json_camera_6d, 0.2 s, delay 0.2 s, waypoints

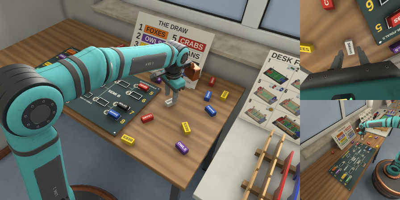R 93 -16 1009, 0 70 71, -54 -60 59, 42. Camera 1556, 0 -70 -71
{"arm": {"position": [0.093, -0.016, 1.009], "rotation": [-0.842, 0.383, -0.379, -0.539, -0.599, 0.593], "gripper": 0.042}}

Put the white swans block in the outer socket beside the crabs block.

{"arm": {"position": [0.094, 0.001, 1.026], "rotation": [-0.850, 0.374, -0.372, -0.527, -0.604, 0.598], "gripper": 0.042}}
